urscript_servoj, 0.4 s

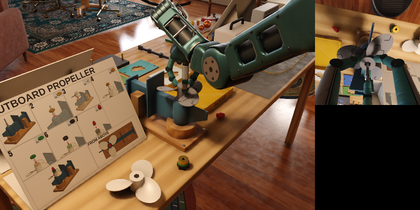R joints 29 41 64 -41 -102 -99, 493 -313 203, 0 -1 -100, 50 87 -1, 35, tips 0 -26 153, 23 13 153, -23 13 153. Torso joints 798. Base. Camera 125 440 674, 44 -71 -55, -85 -53 0
servoj([0.5076, 0.7216, 1.1109, -0.7238, -1.7767, -1.7290])
rq_move(194)
set_thumb([0.000, -0.026, 0.153])
set_index([0.023, 0.013, 0.153])
set_middle([-0.023, 0.013, 0.153])
set_torso([0.798])
set_base([0.000, 0.000, 0.0000])

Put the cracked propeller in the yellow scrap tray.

servoj([0.5047, 0.7189, 1.1193, -0.7251, -1.7830, -1.7307])
rq_move(225)
set_thumb([0.000, -0.006, 0.143])
set_index([-0.001, -0.001, 0.138])
set_middle([0.002, -0.001, 0.139])
set_base([0.000, 0.000, 0.0003])
